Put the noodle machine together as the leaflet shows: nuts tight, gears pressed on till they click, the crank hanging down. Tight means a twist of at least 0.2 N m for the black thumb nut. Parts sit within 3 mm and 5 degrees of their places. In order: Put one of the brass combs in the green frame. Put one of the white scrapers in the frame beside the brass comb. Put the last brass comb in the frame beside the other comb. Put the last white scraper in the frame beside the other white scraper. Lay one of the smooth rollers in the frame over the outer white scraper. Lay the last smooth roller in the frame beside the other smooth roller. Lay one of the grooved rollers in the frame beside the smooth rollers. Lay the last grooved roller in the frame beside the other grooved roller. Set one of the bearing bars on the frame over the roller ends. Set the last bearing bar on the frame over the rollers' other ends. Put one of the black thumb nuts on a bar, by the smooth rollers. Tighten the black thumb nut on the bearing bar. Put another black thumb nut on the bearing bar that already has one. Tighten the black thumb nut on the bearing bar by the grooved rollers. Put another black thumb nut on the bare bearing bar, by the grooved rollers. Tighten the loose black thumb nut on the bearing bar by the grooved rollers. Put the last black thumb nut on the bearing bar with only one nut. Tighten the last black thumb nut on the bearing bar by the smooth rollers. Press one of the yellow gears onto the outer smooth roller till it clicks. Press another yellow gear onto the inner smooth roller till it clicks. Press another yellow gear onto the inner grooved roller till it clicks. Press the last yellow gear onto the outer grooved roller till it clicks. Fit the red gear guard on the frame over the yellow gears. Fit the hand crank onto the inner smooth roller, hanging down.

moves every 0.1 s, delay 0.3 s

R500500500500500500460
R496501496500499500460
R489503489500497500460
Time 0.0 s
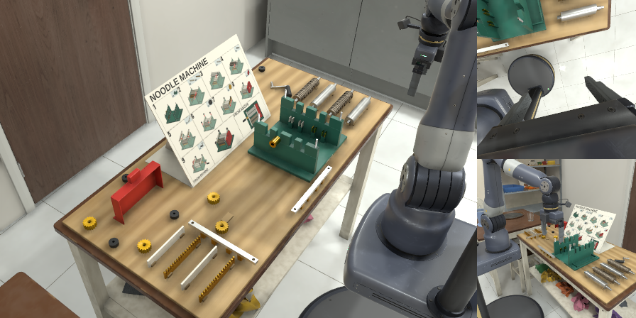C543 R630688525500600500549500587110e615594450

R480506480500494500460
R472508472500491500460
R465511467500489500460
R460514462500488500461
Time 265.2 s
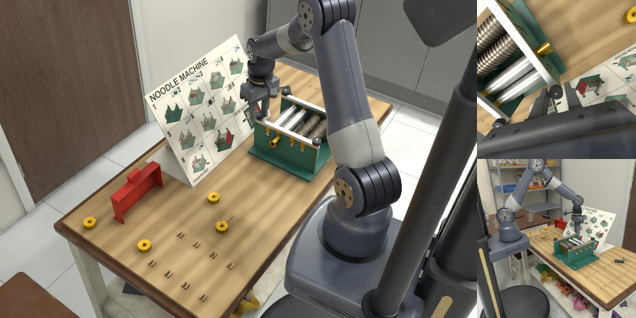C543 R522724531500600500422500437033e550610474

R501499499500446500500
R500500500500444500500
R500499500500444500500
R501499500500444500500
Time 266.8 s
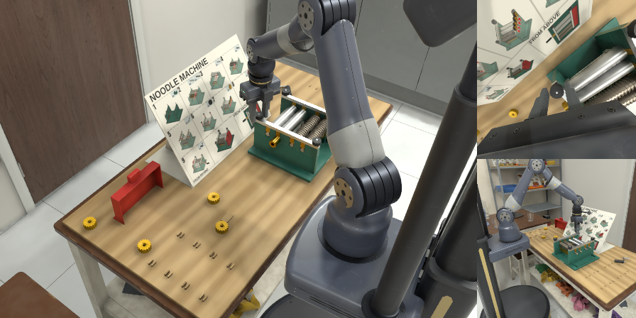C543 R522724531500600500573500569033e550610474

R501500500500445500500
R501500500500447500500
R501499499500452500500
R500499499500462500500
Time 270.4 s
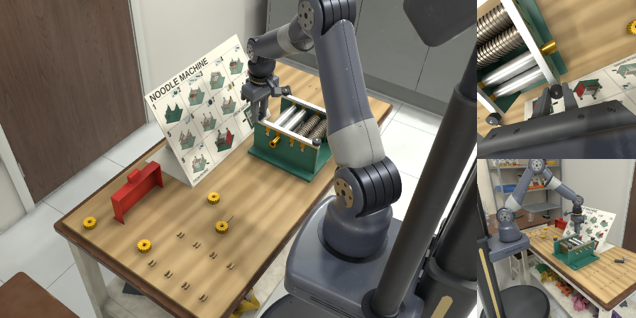C543 R522724531500600500424500435025e550610474

R500499499500500500515
R500499499500500500508
hold
hold
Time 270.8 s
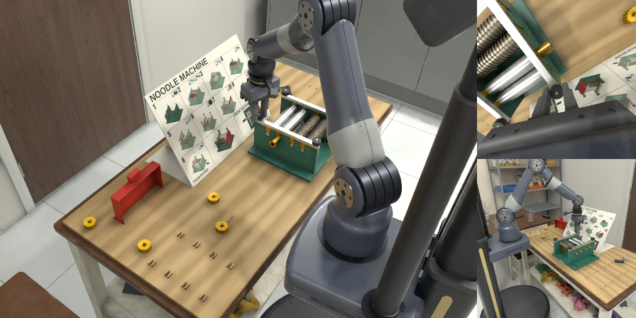C543 R522724531500600500421500439029e550610474

R501500500500497500500
R501500499500482500500
R500499499500465500500
R500499500500452500500
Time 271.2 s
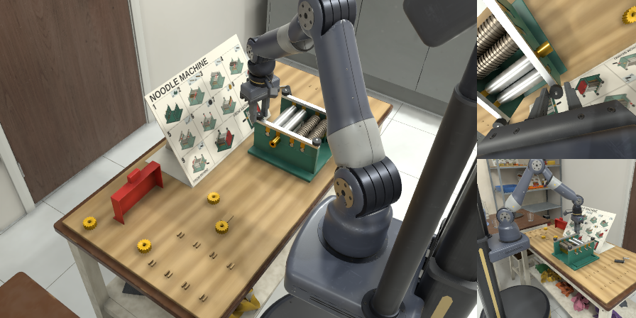C543 R522724531500600500422500437033e550610474

R500500500500445500500
R501500499500443500500
R500500499500442500500
R500499500500441500500
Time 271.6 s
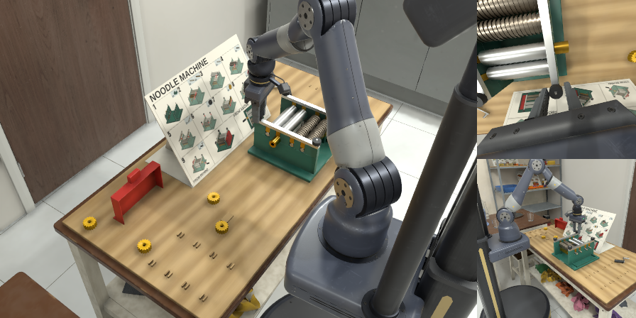C543 R522724531500600500477500403033e550610474

R500499500500442500500
R501499500500443500500
R501500500499443500500
R500499500499442500500
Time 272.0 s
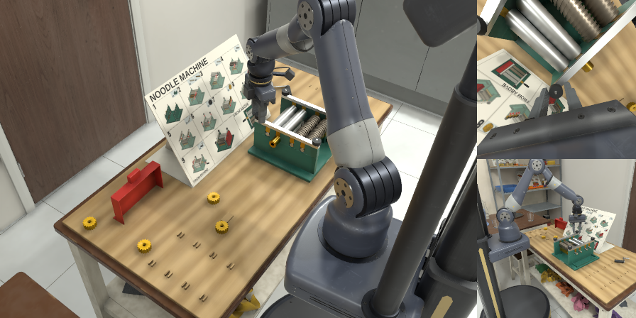C543 R522724531500600500560500420033e550610474

R500499499500442500500
R501499499500442501500
R501500499500442500500
R501500500500443500500
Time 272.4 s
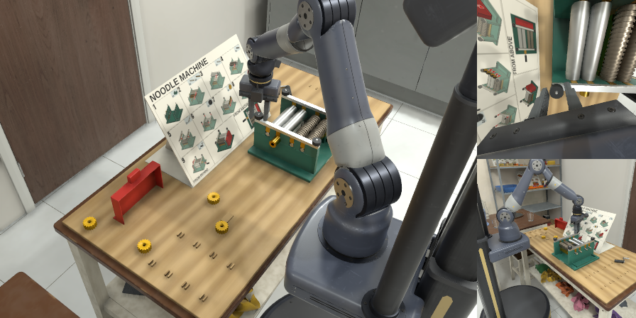C543 R522724531500600500600500494033e550610474

R500500499500442500500
R500499499500446500500
R500499499500450500500
R501499500500461500500
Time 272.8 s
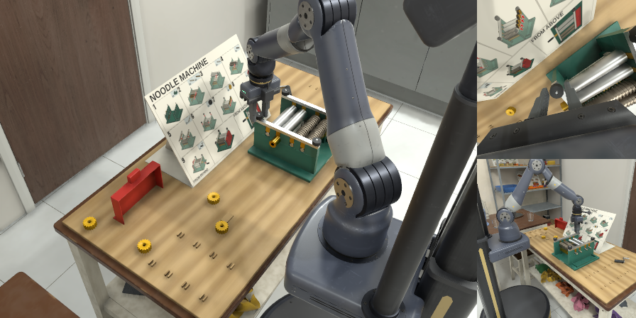C543 R522724531500600500561500579033e550610474

R501500500500473500468
R500500500500486500500
R500500500500495500500
hold
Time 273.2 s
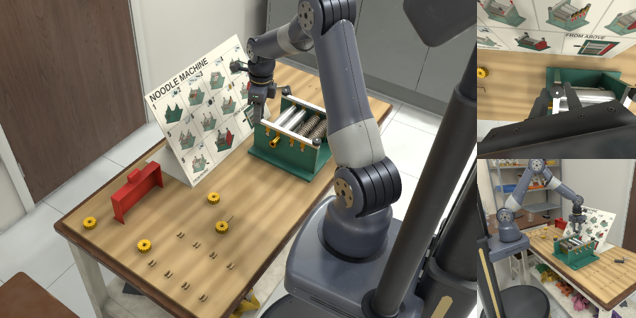C543 R522724531500600500517500599032e550610474

R500499499500503500500
R500500499500518500500
R500500499500535500500
R500500499500548500500
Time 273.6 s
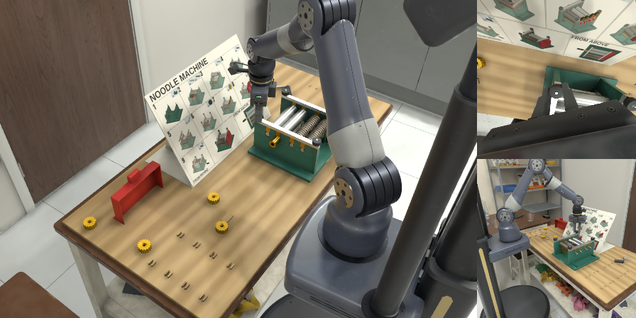C543 R522724531500600500514500599025e550610474

R500499499500555500500
R500499499500558500500
R500499499500558500500
R500499499500558500500
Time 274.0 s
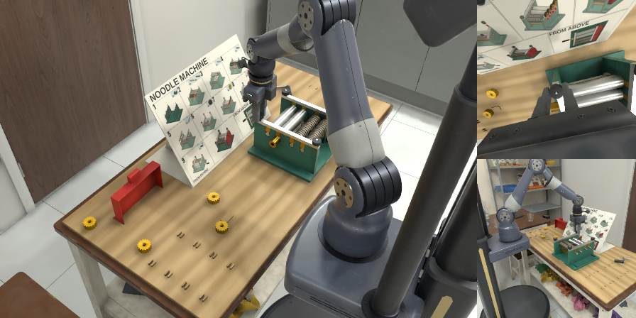C543 R522724531500600500572500570025e550610474

R500499499500558500500
R500499499500558500500
R500499499500557500500
R500499499500558500500
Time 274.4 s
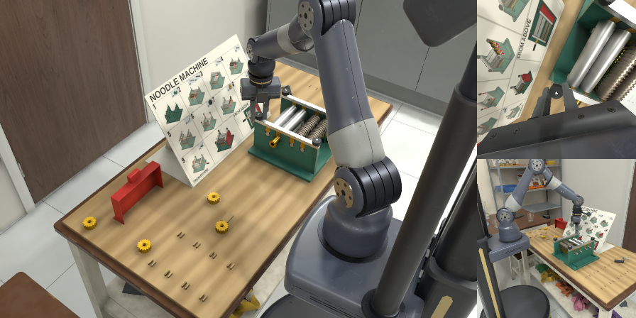C543 R522724531500600500599500489025e550610474

R500499500500558500500
R500499500500558500500
R500499500500558500500
R500499499500558500500
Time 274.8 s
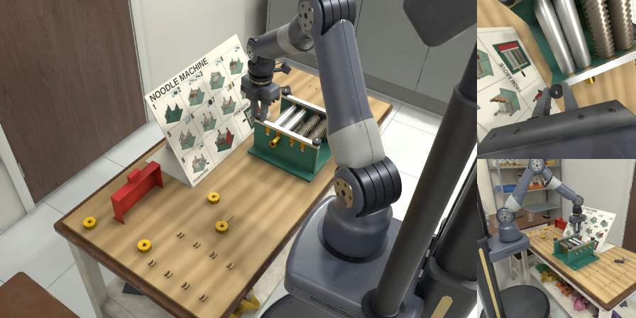C543 R522724531500600500556500417025e550610474

R501499499500557500500
R501499499500554500500
R501500499500550500500
R500500499500539500500
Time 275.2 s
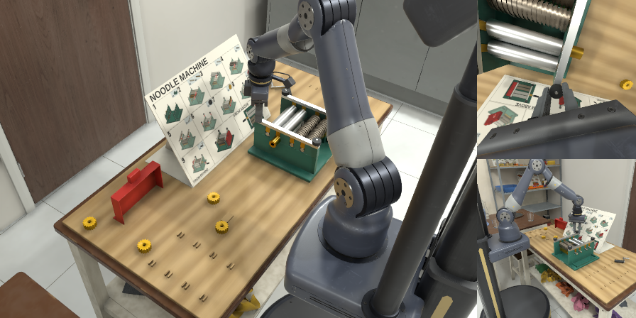C543 R522724531500600500474500404025e550610474

R500500499500527500500
R500500499500514500500
R500500499500505500500
hold
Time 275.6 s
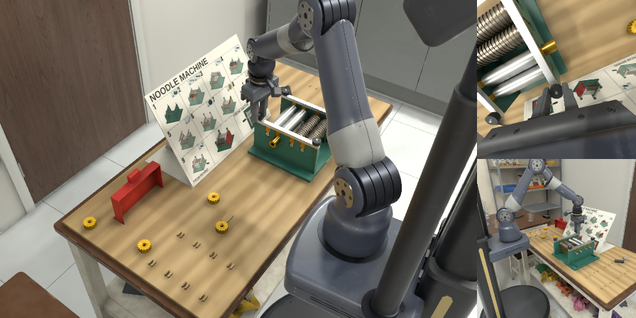C543 R522724531500600500424500435025e550610474

hold
R500500499500500500515
R500500499500500500508
hold
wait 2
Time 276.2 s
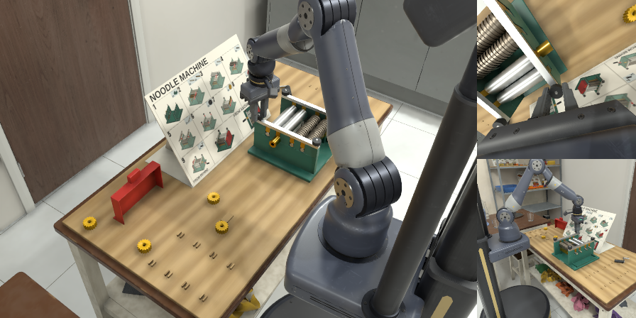C543 R522724531500600500421500439025e550610474

hold
R501499500500497500500
R501499500500482500500
R501499500500465500500
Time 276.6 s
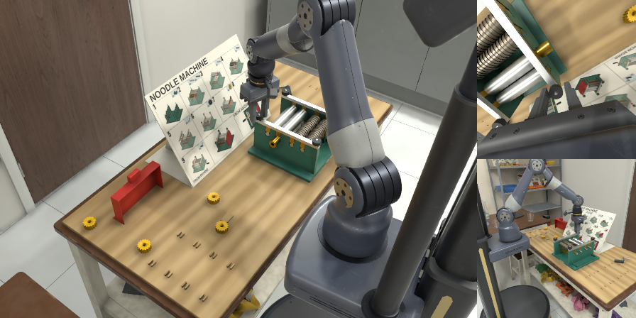C543 R522725531500600500421500439033e550610474

R500499499500453500500
R500499499500445500500
R500499499500442500500
R501499499500442500500
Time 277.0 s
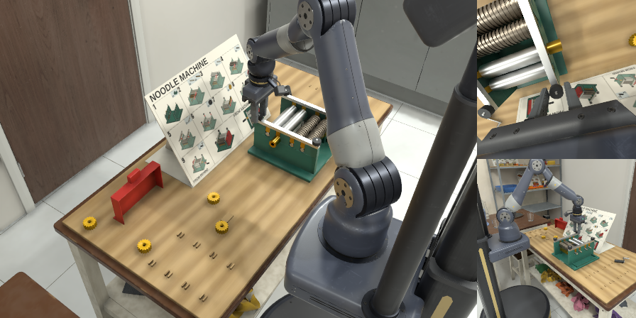C543 R522724531500600500456500410033e550610474

R501499499500442500500
R501500500500442500500
R500500500500442500500
R500500500500442500500
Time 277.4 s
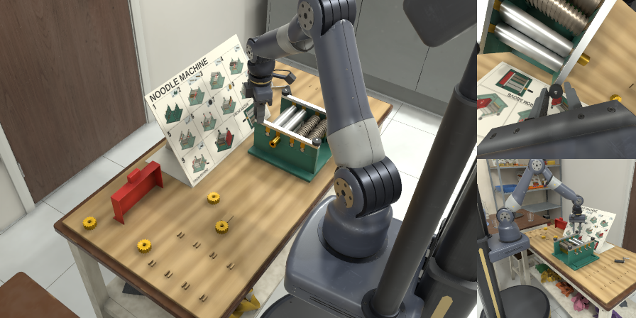C543 R522724531500600500541500409033e550610474

R500499499500442500500
R501499499499442500500
R501499499499443500500
R500500500500443500500
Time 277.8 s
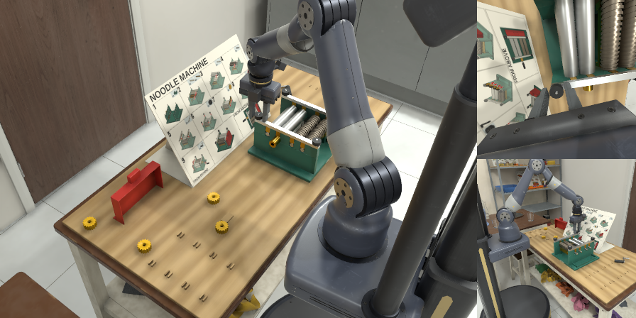C543 R522724531500600500596500473033e550610474

R500500500500442500500
R500500499500442500500
R500499499500446500500
R500499500500451500500
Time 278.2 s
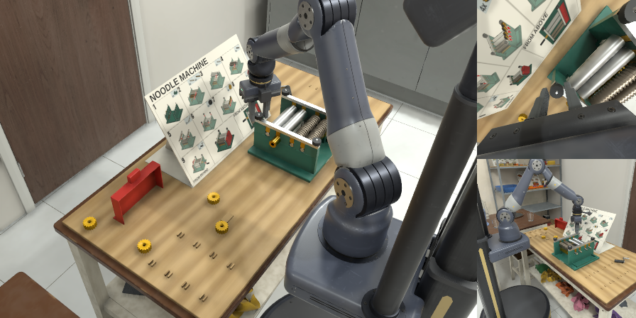C543 R522724531500600500583500556033e550610474

R501499500500461500500
R501499499500473500468
R501499499500486500500
hold
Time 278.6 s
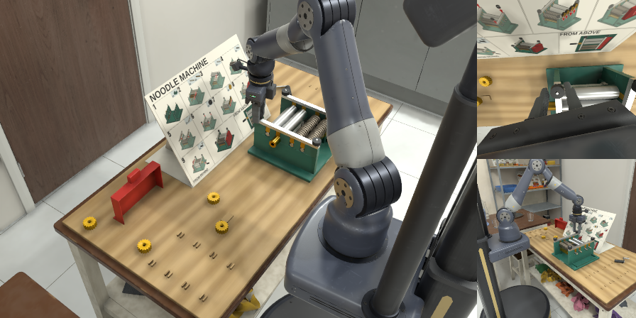C543 R522724531500600500525500597033e550610474

hold
R500499499500503500500
R500499499500518500500
R500500499500536500500
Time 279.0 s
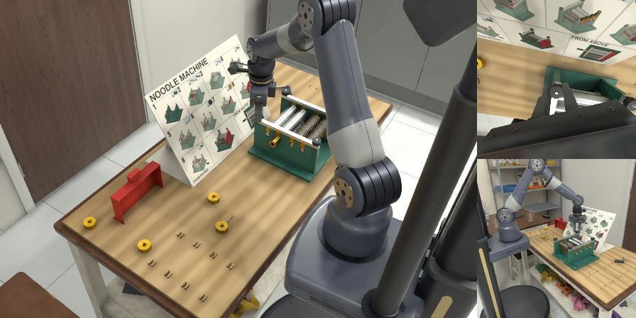C543 R522724531500600500512500599025e550610474

R500499499500548500500
R500499499500555500500
R500499499500558500500
R500499499500558500500
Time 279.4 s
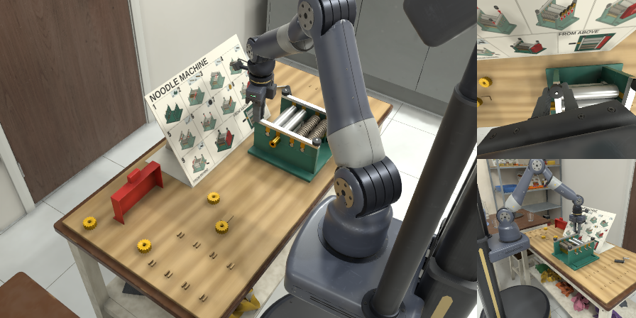C543 R522724531500600500555500584025e550610474

R500499499500558500500
R500500499500558500500
R500500499500558500500
R500500498500559500500
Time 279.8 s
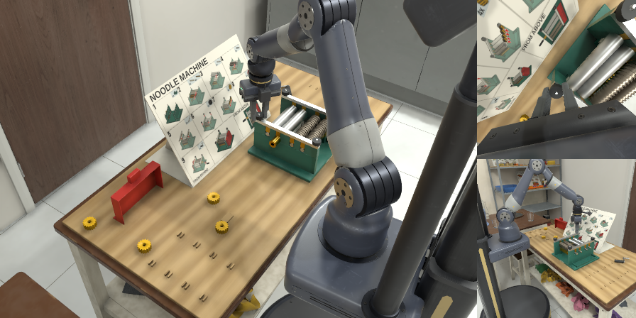C543 R522724531500600500599500512025e550610474

R500500498500559500500
R500500498500558500500
R501500498500559500500
R501500498500558500500
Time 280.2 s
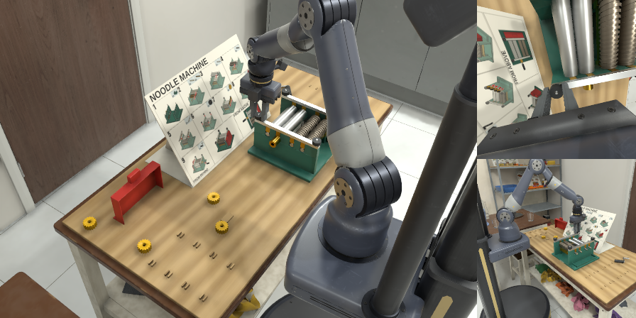C543 R522724531500600500573500432025e550610474

R501500498500558500500
R500500498500557500500
R500499498500555500500
R500499498500550500500
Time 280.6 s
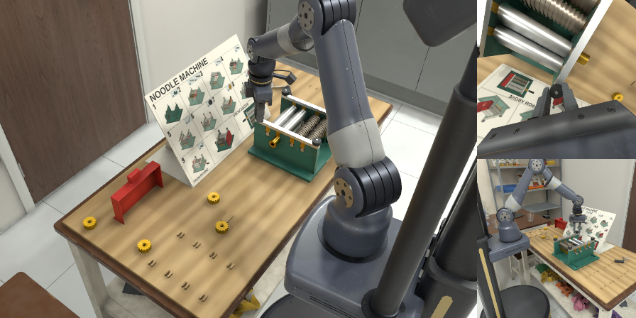C543 R522724531500600500495500400025e550610474

R500499499500540500500
R500499499500527500500
R500499499500515500500
hold
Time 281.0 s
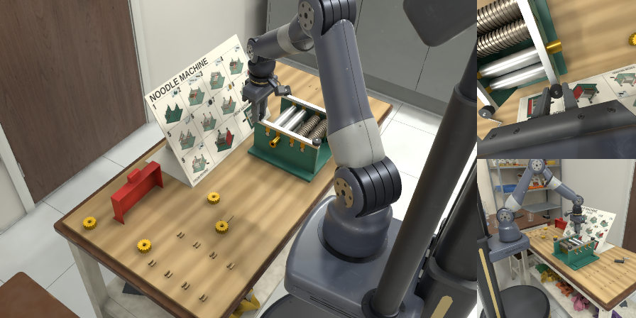C543 R522724531500600500430500429025e550610474

hold
R500499499500500500515
R500499499500500500508
hold
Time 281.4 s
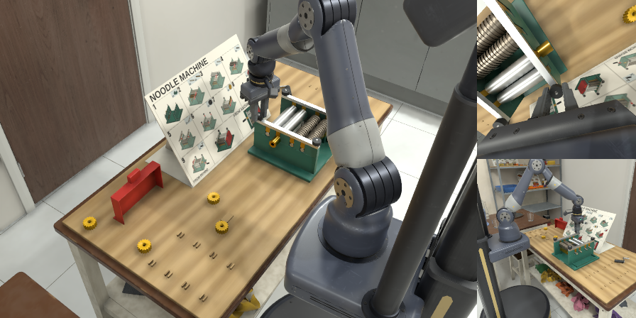C543 R522724531500600500421500439025e550610474

hold
R501500499500497500500
R501500499500482500500
R501500500500466500500
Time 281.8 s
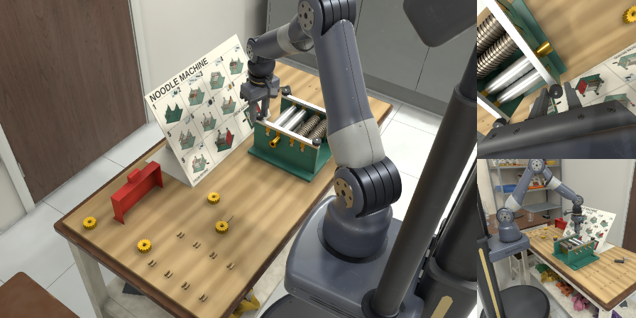C543 R522724531500600500421500439033e550610474

R500499500500453500500
R500499499500447500500
R500499499500444500500
R501500499500443500500
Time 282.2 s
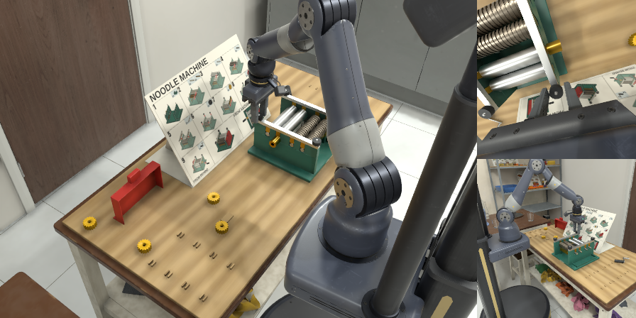C543 R522724531500600500456500410033e550610474

R501500500500443500500
R501500500500444500500
R500499500500444500500
R500499499500443500500
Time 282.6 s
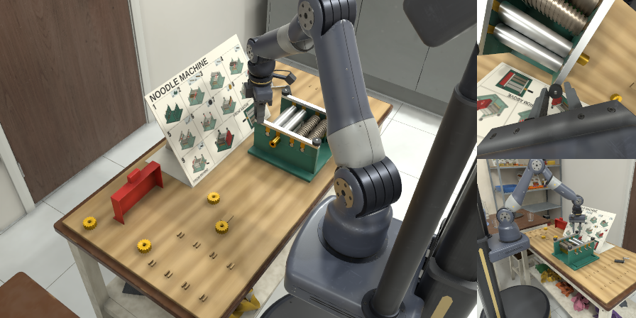C543 R522724531500600500539500408033e550610474

R500499500500443500500
R500499500500444500500
R500499500500443500500
R501499499500443500500
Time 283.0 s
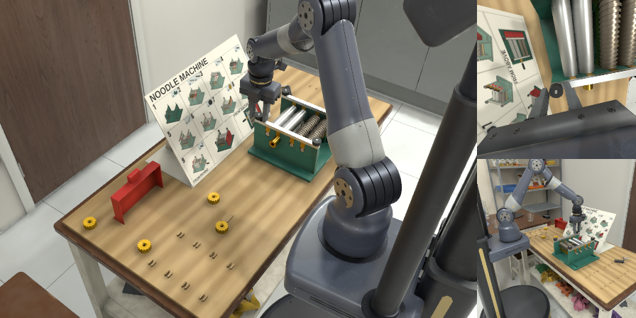C543 R522724531500600500595500469033e550610474

R501500499500443500500
R501500499500443500500
R500500500500443500500
R500499500500443500500
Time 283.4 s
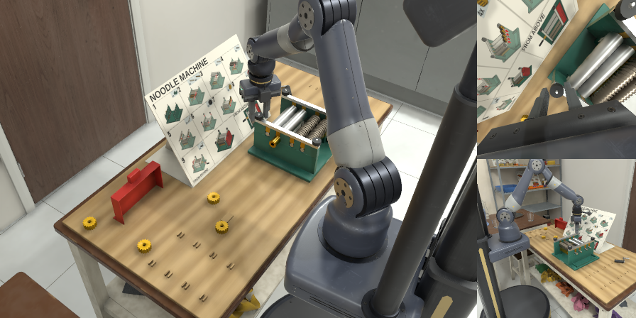C543 R522724531500600500586500552033e550610474

R501499500500443500500
R501500499500444500500
R501500500500447500500
R500500500500451500500
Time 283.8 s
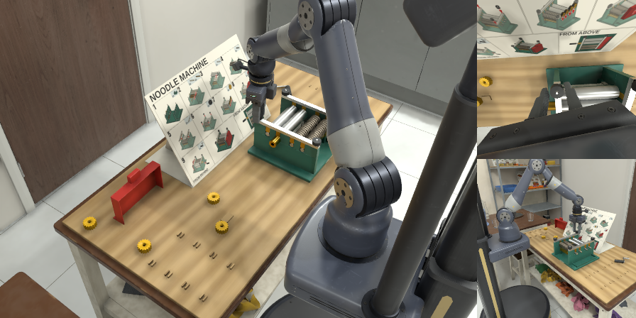C543 R522724531500600500517500599033e550610474

R500499500501462500500
R500499499501473500468
R501499499500486500500
hold
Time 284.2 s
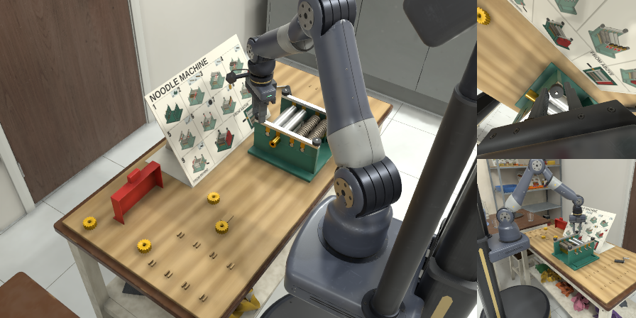C543 R522724531500600500449500586033e550610474

hold
R501500499500503500500
R501500499500517500500
R501500499500532500500
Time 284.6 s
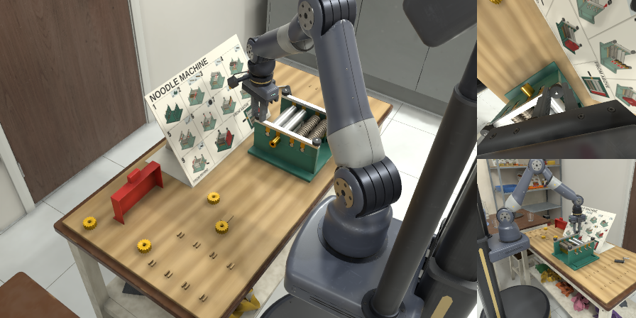C543 R522724531500600500438500579025e550610474

R500499499500543500500
R500499499500551500500
R501499499500554500500
R501499499500554500500
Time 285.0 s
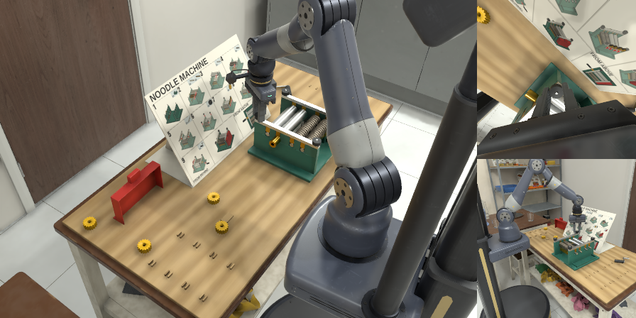C543 R522724531500600500476500597025e550610474

R501499499500554500500
R501499498500554500500
R501499498500554500500
R501499498500554500500
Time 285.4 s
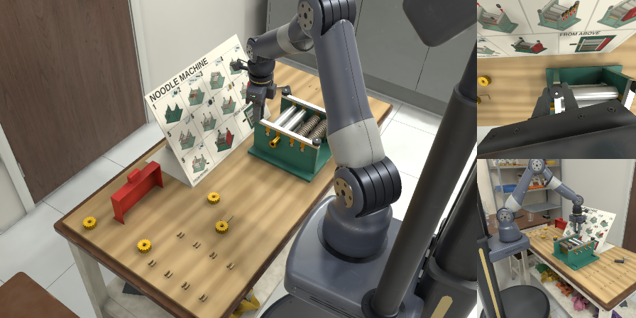C543 R522724531500600500562500578025e550610474

R501499498500553500500
R500499498500553500500
R500499498500553500500
R500499498500552500500
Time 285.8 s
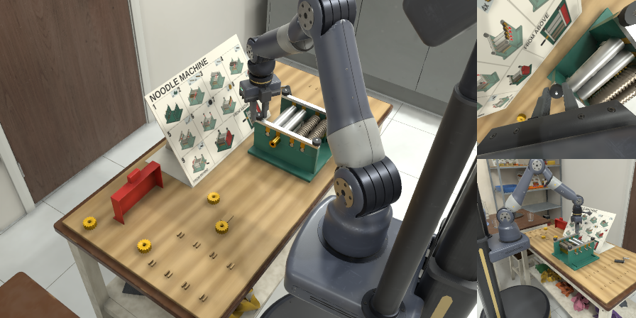C543 R522724531500600500600500509025e550610474

R500499498500549500500
R500499498500546500500
R500499498500541500500
R500499498500538500500
